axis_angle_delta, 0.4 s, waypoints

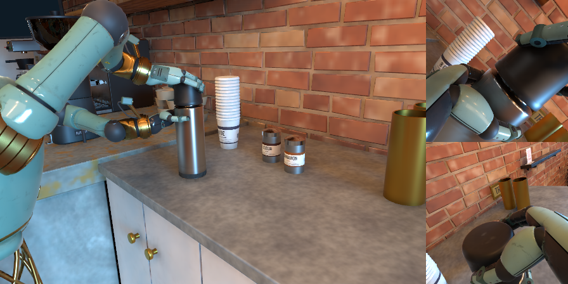R 510 -7 1228, 80 33 -50, 39 -92 0, 67, tips 12 0 104, 18 80 106, 3 79 106. L 515 -15 1152, 48 -87 8, -88 -48 0, 62, tips 13 -4 104, 18 -80 105, 4 -77 106. Camera 24 -713 1333, 60 75 -29, 77 -63 -4

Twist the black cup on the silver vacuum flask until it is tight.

right position: 0.0 0.4 0.0; rotation: -0.01 -0.01 -1.00 20.5; gripper: 5.2; thumb: 0.7 3.7 -0.4; index: -0.1 -1.6 0.1; middle: -0.1 -1.1 -0.1
left position: 0.1 0.4 0.0; rotation: -0.13 0.00 0.99 1.3; gripper: 4.6; thumb: 0.1 -3.4 -0.5; index: 0.0 1.6 0.2; middle: 0.0 1.2 -0.2
